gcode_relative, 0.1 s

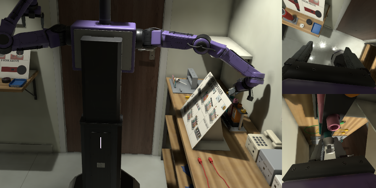R 28 -760 160, 66 25 -71, -36 93 0, 31. L 257 448 453, 41 14 -90, 19 -98 -7, 94. Base. Camera -1521 -147 828, 91 -4 -41, -2 -100 5

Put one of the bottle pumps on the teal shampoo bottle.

T1 G91 G1 X-0.4 Y-0.2 Z-1.2 A0.0 B0.0 C0.0 S0.0
